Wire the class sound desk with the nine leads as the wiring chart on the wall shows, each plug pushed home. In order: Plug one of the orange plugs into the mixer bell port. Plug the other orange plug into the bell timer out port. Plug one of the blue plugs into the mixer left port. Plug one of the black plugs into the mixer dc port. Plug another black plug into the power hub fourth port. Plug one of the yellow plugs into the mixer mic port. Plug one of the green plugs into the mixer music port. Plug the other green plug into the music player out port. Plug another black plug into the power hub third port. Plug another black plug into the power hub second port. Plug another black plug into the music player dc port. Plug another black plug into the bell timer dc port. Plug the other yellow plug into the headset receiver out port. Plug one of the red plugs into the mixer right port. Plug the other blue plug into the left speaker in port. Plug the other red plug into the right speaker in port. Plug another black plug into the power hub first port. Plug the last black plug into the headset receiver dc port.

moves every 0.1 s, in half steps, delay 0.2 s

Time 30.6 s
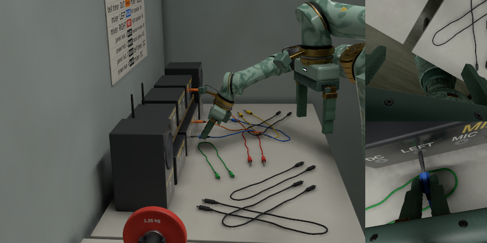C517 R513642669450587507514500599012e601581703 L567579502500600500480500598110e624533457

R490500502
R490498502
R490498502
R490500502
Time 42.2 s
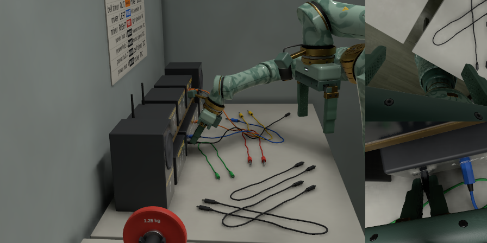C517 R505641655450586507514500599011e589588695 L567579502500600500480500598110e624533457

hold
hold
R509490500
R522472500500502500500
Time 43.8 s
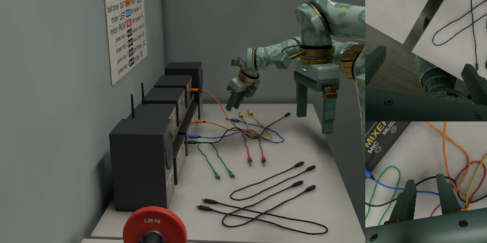C517 R542621687467586538576500565030e619570709 L567579502500600500480500598110e624533457

R578506590496560498500
R579506588498560499500
R579506584499558497500
R582510583499558497500e541480494
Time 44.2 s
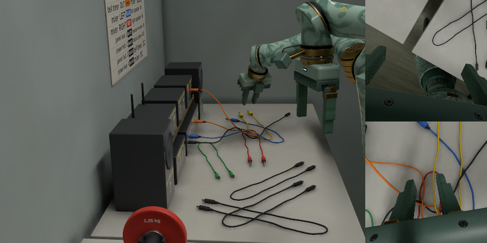C517 R560622707487588546597501526030e633564710 L567579502500600500480500598110e624533457

R580516582498556499500e541486494
R578522581497556501500e532486494
R576528576499554502500e522490495
R574532572500550500500e515496496
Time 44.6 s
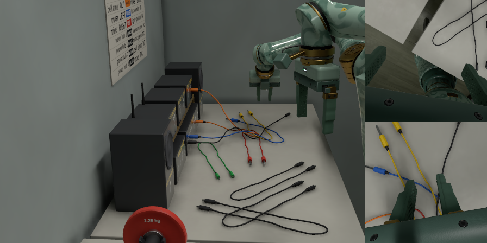C517 R577625725509588546598500482030e643559709 L567579502500600500480500598110e624533457

R566538569500544500500e510502498
R561544562500536500500e506508501
R551542550500524500500
R535536533500510500500
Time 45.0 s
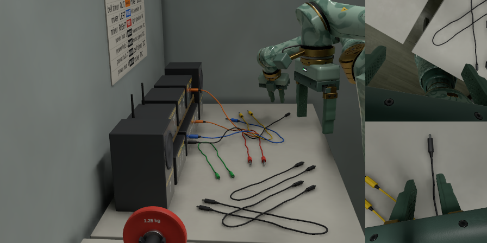C517 R593633742525589538584500446030e647558708 L567579502500600500480500598110e624533457

R518524518
R505510507
hold
hold
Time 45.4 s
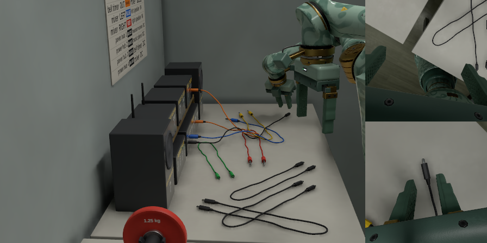C517 R601641750529589535577499436030e647560708 L567579502500600500480500598110e624533457

hold
hold
R504510502
R507522508
R508530511
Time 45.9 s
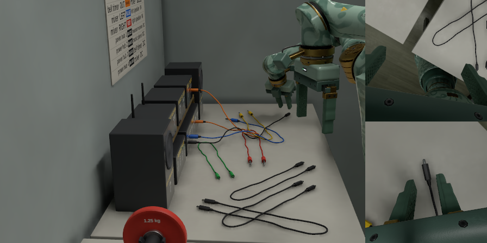C517 R601641750529589535578500437030e647560708 L567579502500600500480500598110e624533457

R510532512
R511528510
R508520506499498502500e502510501
R503510504e504508500
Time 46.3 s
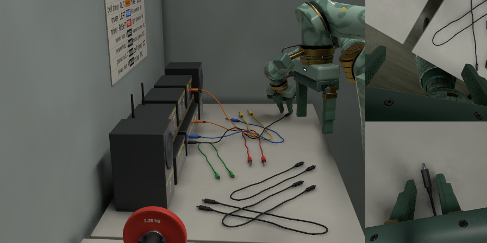C517 R603648753529589535578499437030e645562709 L567579502500600500480500598110e624533457

R502502501500500500470e502506501
Re500502500
hold
hold
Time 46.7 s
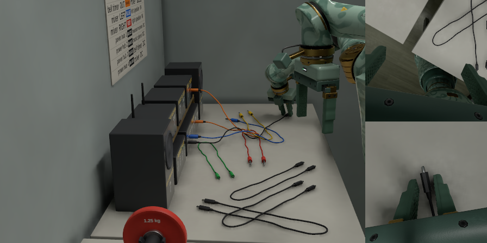C517 R604650753529589535578500437011e645563709 L567579502500600500480500598110e624533457

R501496498
R498478495
R492454489500496500500
R481436475500488500500
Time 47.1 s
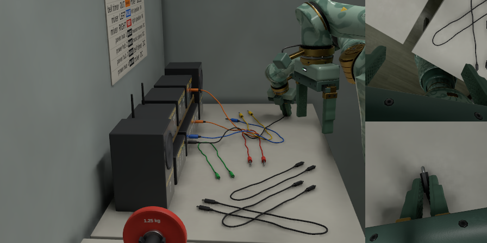C517 R604649753529589535578500437011e646563709 L567579502500600500480500598110e624533457

R468428457500480500500e521480493
R452434438500472500500
R442446424500462500500
R439456416501458498500
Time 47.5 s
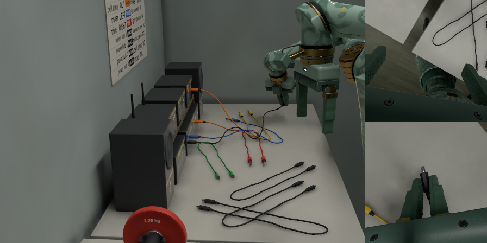C517 R598635746524589539585500447011e650559707 L567579502500600500480500598110e624533458

R436460413501456498500e487498503
R435468410498454499500e479508505
R434476409498454499500e470510507
R432488408500454500500e457516510
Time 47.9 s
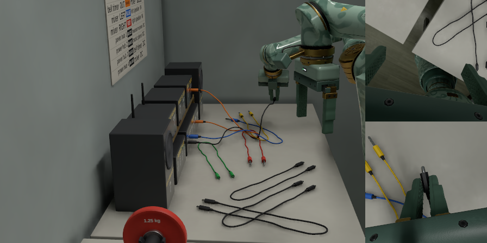C517 R584625727511589545597500477011e649556707 L567579502500600500480500598110e624533458

R430496407500452500500e448522510
R429498404500452500500e439526510
R431498405500452500500e434532507
R430496403499452502500
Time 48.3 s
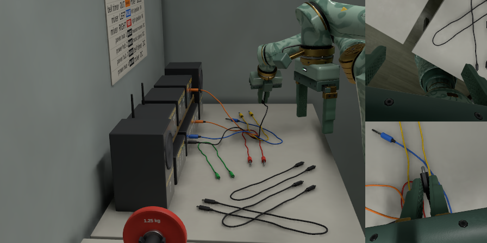C517 R570623707495589546599499512011e640559709 L567579502500600500480500598110e624533458

R431498401499452502500
R432500404500454500500
R430500403500454500500
R433502402499452502500
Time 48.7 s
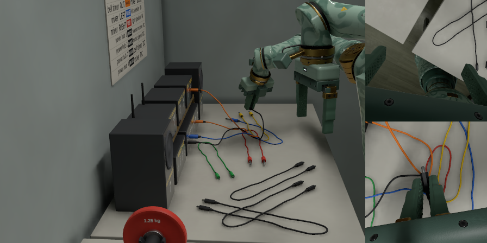C517 R554623685479589541588500547011e624567710 L567579502500600500480500598110e624533457

R434504400499452502500
R436506404499452502500
R436510404499452502500
R436514404499454502500
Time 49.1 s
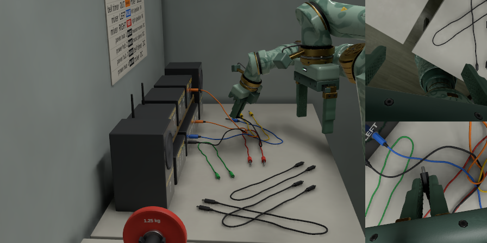C517 R539623663466589531566499575011e605578705 L567579502500600500480500598110e624533457

R434518404499454502500
R434526409499456502500
R434532416499458502500e449536450
R431544437499466502500
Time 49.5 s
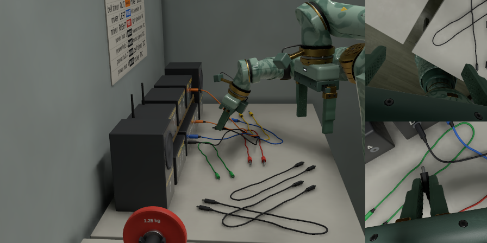C517 R525627642457589517536500593011e589587695 L567579502500600500480500598110e624533457

R428554460499476502500
R442550482499488502500
R461538498
R480520504
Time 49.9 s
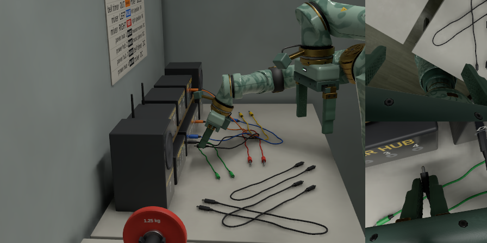C517 R510638630455589507514500599011e579596684 L567579502500600500480500598110e624533457

hold
hold
hold
hold
hold
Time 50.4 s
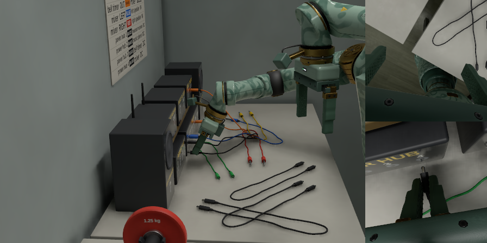C517 R506641630454589506514500599011e578599681 L567579502500600500480500598110e624533457

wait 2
R496500503501500503500
R491500504501500507500
R489500504
R492498503
R493498501
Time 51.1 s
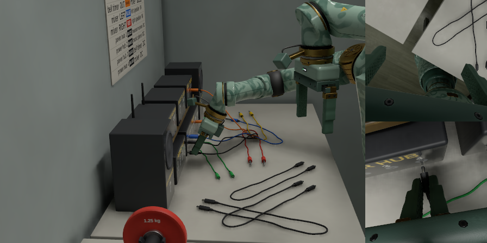C517 R505642630452587507514500599011e579599681 L567579502500600500480500598110e624533457

R491498500
R490498502
R489498504
R487498503
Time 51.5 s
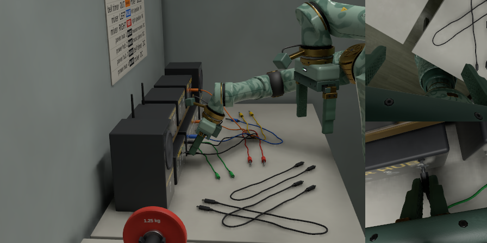C517 R503642630452587507514500599011e578599681 L567579502500600500480500598110e624533457

R487500505
R485500504
R484500505
R487500505
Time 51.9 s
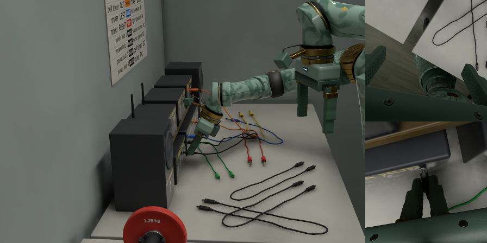C517 R502642631452588507514500599011e577599680 L567579502500600500480500598110e624533458

hold
hold
R495500502
R499500502500500504519
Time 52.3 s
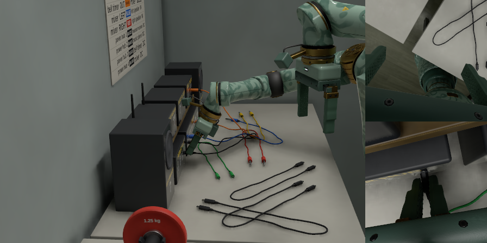C517 R501642631453588506513500599011e577599679 L568579502500600500480500598110e624533457

R502500501501500503500
hold
hold
R504496502
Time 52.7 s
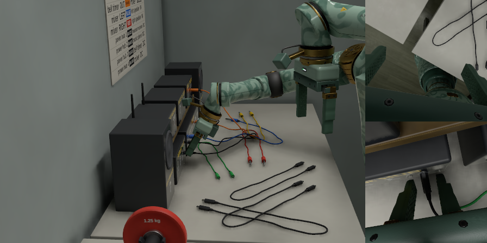C517 R501642631452587507514500599030e577599680 L567579502500600500480500598110e624533457

R515480501
R530462503500502500500
R545444518500508500500
R558436536500514500500
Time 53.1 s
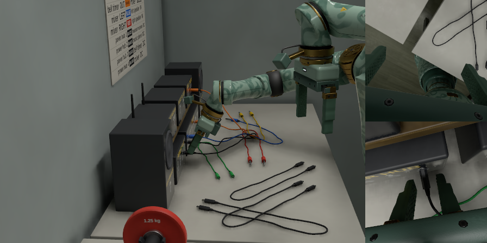C517 R503639631451587507514500599030e578599681 L567579502500600500480500598110e624533458

R563436558500522500500
R562442578500526500500
R560448590500530500500
R557458597499532497500
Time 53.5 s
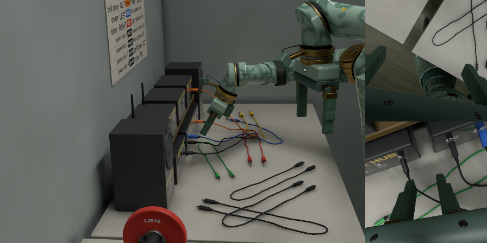C517 R515626640452587513526500597030e583591689 L567579502500600500480500598110e624533457

R551472604499534497500
R547484608501536498500
R541494614501538498500
R536504612501538498500
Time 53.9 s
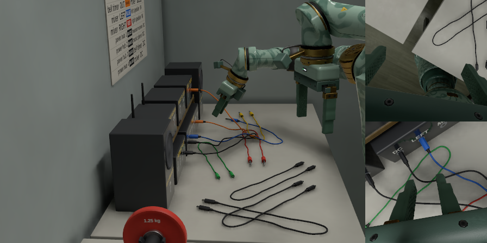C517 R527618662456587524549500587030e597581701 L567579502500600500480500598110e624533457

R532510612500536500500
R532512612500536500500
R534512611502538501500
R535514609502538501500
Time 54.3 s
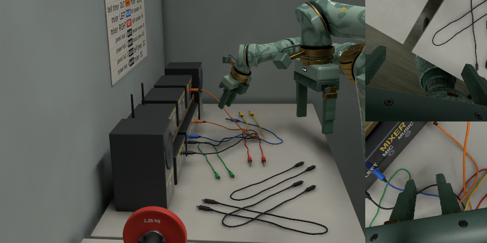C517 R534619687465587535571500571030e613573707 L567579502500600500480500598110e624533457

R535516609501536498500
R535518609501536498500e530488503
R539522606500536500500e528492503
R540526605502534501500e521492502
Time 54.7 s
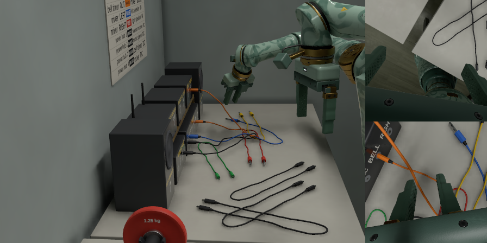C517 R542623711477587544588500548030e623566709 L567579502500600500480500598110e624533457

R541530603502532501500
R541534601502532501500
R540542591500528500500
R532546579500520500500
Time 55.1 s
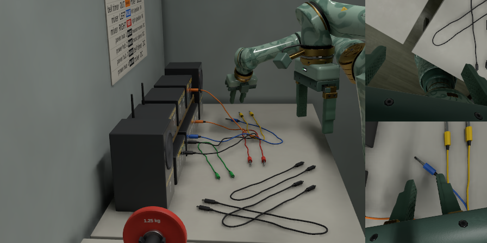C517 R550629735488587549597500523030e627565710 L567579502500600500480500598110e624533457

R523544558502512501500
R516536539
R508520515500500500500
hold
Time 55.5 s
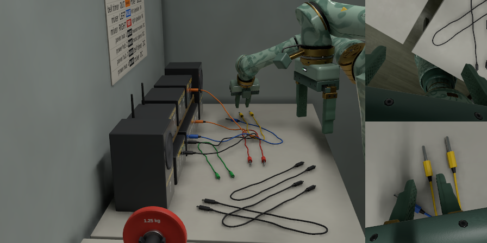C517 R557639750495587550600500509030e626566710 L567579502500600500480500598110e624533457

hold
R500498500
R499500502
R499512506
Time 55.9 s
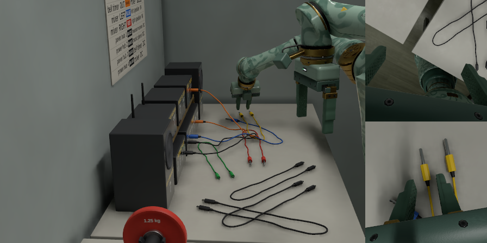C517 R557641752495587550600500510030e626566710 L567579502500600500480500598110e624533457

R499524511
R498532513
R497534514
R497528514
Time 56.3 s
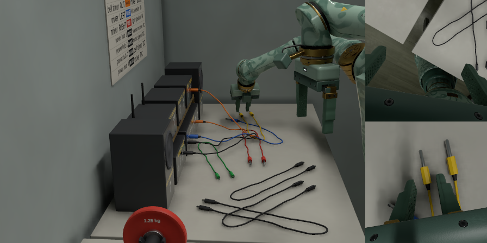C517 R557644753495587550600500510030e625567710 L567579502500600500480500598110e624533457

R497522510
R500510504
R502502501500498500470
hold
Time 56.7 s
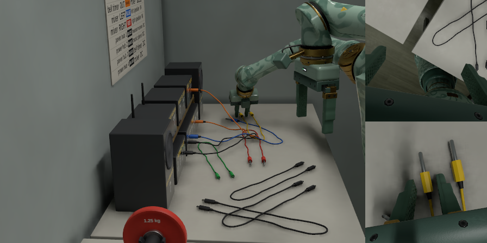C517 R556650756495587550600500510030e621570709 L567579502500600500480500598110e624533457

R500500500500500500500
hold
hold
hold
hold
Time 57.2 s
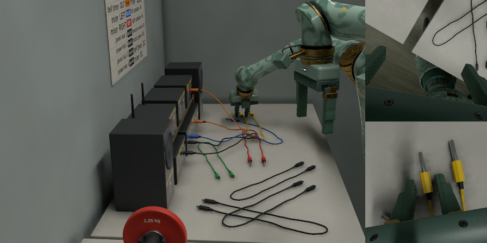C517 R556650756495587550599500510030e621570709 L567579502500600500480500598110e624533457

hold
R502498501
R502480496
R504454493
R513430487
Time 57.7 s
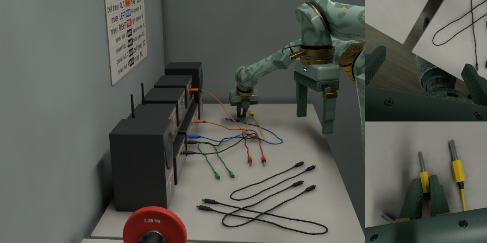C517 R556650756495587550599500510013e621570709 L567579502500600500480500598110e624533457

R518418478500494500500e548470502
R504428446500474500500
R485446414498456499500
R475462398498448499500
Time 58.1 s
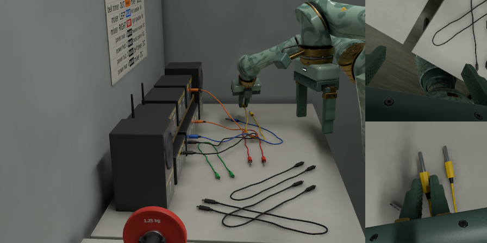C517 R558637753494586550599500512012e628564710 L567579502500600500480500598110e624533458

R470472394498444499500
R469478391500442500500e521498499
R468482388498442499500e515502501
R470484385498440499500e506504501
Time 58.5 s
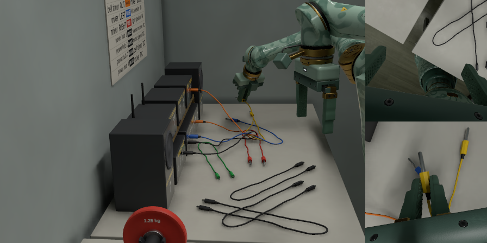C517 R554627732476586544588500548012e637559709 L567579502500600500480500598110e624533458

R469484382498440499500e495508502
R467484386497442501500e487512503
R466486385497442501500e480514504
R460492391500444500500e462522504
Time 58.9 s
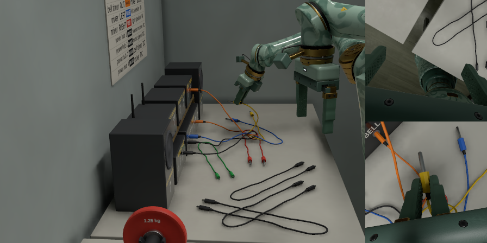C517 R547623708460587530559499581012e638560709 L567579502500600500480500598110e624533458

R453506401500448500500
R440534441498466499500
R428562478498484499500
R427574499499494502500
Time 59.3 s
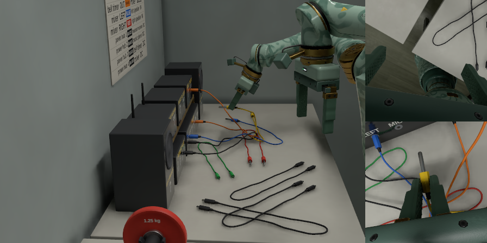C517 R539622684452587511521499598013e630565710 L567579502500600500480500598110e624533458

R436568508
R451556509
R465538507
R482520505
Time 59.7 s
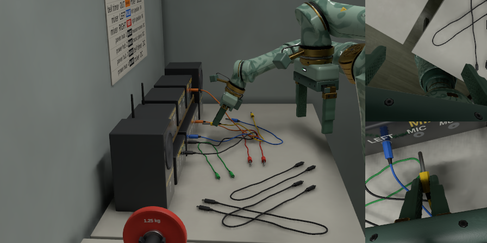C517 R523636682451587506513500599012e615573708 L567579502500600500480500598110e624533457

hold
hold
hold
hold
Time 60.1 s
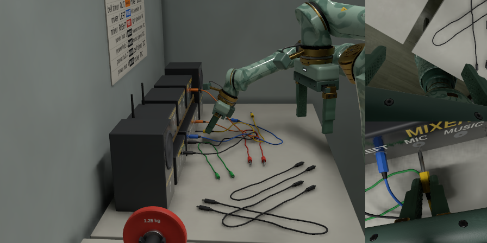C517 R518642682451587507513500599012e610577707 L567579502500600500480500598110e624533457

R495500502
R490500502
R490500502
R490500502
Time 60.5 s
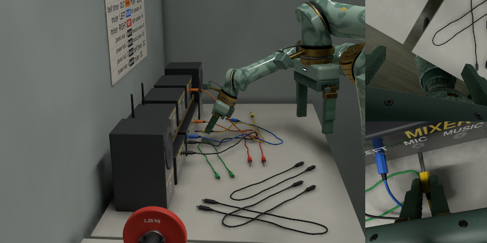C517 R518642683451587507514500599012e610577707 L567579502500600500480500598110e624533457

R490498502
R490498502
R490498502
R490500502
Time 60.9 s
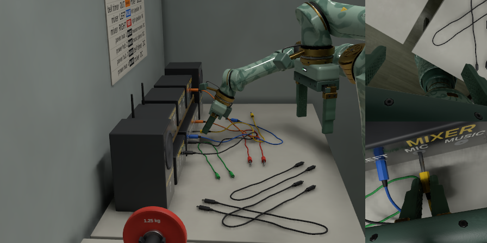C517 R515642683451587507514500599013e608578706 L567579502500600500480500598110e624533457

R490500502
R490500502
R490500502
R487500503
